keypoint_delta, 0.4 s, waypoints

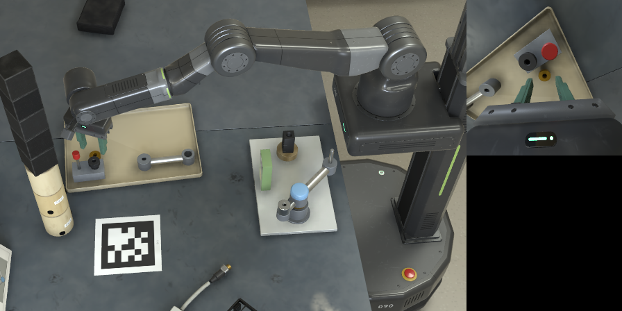R -341 1543 1230, 0 100 0, -95 0 31, 46. Base. Camera 2353, 1 79 61, 100 -1 0

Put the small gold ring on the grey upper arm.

R500532500 B500500500
